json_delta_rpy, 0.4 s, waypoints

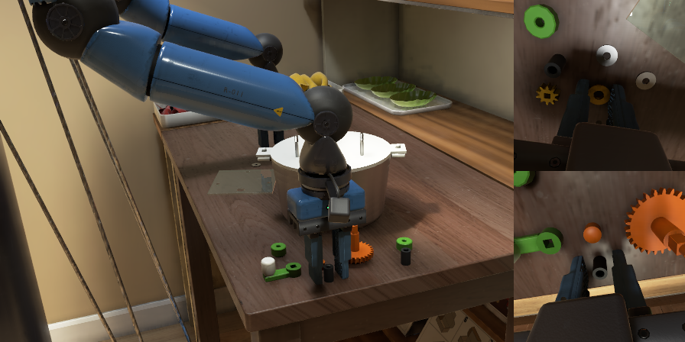R 375 -287 17, 0 -1 -100, 100 1 0, 28. L 441 226 17, 0 0 -100, -100 -1 0, 23. Base. Camera 129 -961 447, 21 91 -36, 96 -25 -8

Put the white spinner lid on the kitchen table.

{"right": {"position": {"x": 0.1, "y": -0.2, "z": 0.2}, "rotation": {"roll": 0.1, "pitch": 0.1, "yaw": 0.0}}, "left": {"position": {"x": 0.1, "y": 0.0, "z": 0.3}, "rotation": {"roll": 0.0, "pitch": 0.1, "yaw": 0.0}, "grip": 0.36}, "base": {"forward": 0.1, "left": 0.2, "turn_left": 0.0}}
